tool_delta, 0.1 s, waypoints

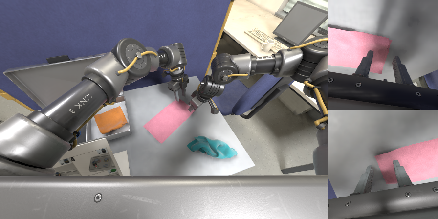R 159 555 389, -14 97 20, -74 4 -67, 43. L 95 556 462, 22 96 -19, 74 -3 67, 43. Base. Head 0 56. Camera 602, 0 83 56, 100 0 0

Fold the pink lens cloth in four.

R501500503500500500500 L501500503500500500500 B500500500 E499500
